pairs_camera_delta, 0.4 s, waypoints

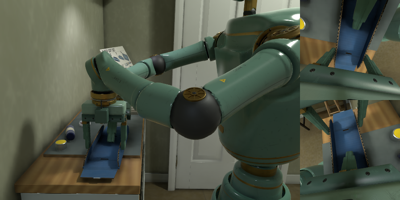R -123 123 762, -3 91 -41, -100 -3 2, 0. L -123 122 674, -2 96 26, 100 2 -2, 87. Base. Camera 349, 1 -96 -26

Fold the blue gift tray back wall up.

R: position x=+0 y=+11 z=+3 rotation rx=+1.0 ry=+0.2 rz=-0.4 | L: position x=-2 y=-1 z=-2 rotation rx=+0.0 ry=+0.1 rz=-0.1 grip=-15 | base forward=+0 left=+0 turn_left=+0.0
